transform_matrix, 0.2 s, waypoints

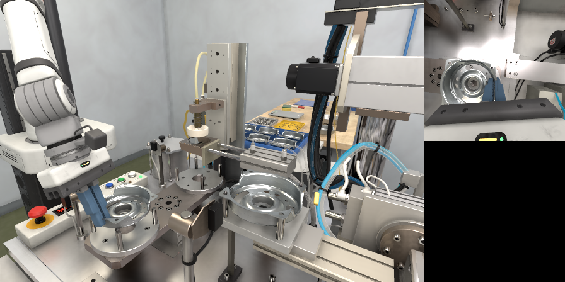R 659 -186 1026, 32 7 -95, 19 -98 -1, 3. Camera 1045 -386 1316, -53 78 -34, 83 56 0
matrix: 0.928 0.192 0.318 0.659 0.178 -0.981 0.074 -0.186 0.326 -0.012 -0.945 1.026; gripper: 0.003

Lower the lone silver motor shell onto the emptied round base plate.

matrix: 0.929 0.192 0.318 0.658 0.176 -0.981 0.077 -0.186 0.327 -0.016 -0.945 1.020; gripper: 0.000
